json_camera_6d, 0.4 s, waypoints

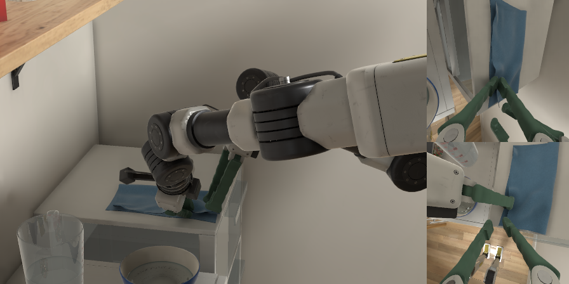R 0 120 1443, -36 91 20, -12 -26 96, 24. L -60 139 1474, 9 44 90, 29 -87 40, 0. Camera 1582, 1 -93 -38
{"right": {"position": [0.000, 0.120, 1.443], "rotation": [-0.924, -0.324, -0.203, -0.119, -0.261, 0.958], "gripper": 0.024}, "left": {"position": [-0.060, 0.139, 1.474], "rotation": [-0.954, -0.221, 0.201, 0.286, -0.872, 0.397], "gripper": 0.000}}

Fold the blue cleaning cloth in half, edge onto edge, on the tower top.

{"right": {"position": [0.007, 0.127, 1.475], "rotation": [-0.924, -0.324, -0.202, -0.118, -0.261, 0.958], "gripper": 0.028}, "left": {"position": [-0.057, 0.131, 1.478], "rotation": [-0.955, -0.221, 0.201, 0.285, -0.872, 0.399], "gripper": 0.021}}
